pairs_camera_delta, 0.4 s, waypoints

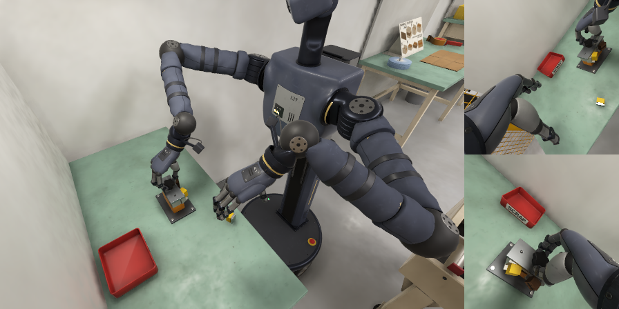R -218 100 808, 1 73 68, -76 45 -47, 20, tips 14 31 123, 24 66 124, 5 67 124, -10 43 56, -22 42 51. L 24 119 572, 1 74 68, 98 -14 14, 96, tips 15 12 123, 21 -106 124, 4 -106 125, -13 -107 122, -28 -104 102. Base. Camera 737, -1 -74 -68

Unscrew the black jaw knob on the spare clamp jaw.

R: position x=-1 y=+1 z=-4 rotation rx=-0.5 ry=-23.0 rz=-21.4 grip=-15 thumb thumb_x=+5 thumb_y=+32 thumb_z=-15 index index_x=-3 index_y=-15 index_z=-5 middle middle_x=+1 middle_y=-12 middle_z=-5 ring ring_x=+0 ring_y=+0 ring_z=+0 little little_x=+1 little_y=+0 little_z=+1 | L: position x=+0 y=+1 z=-1
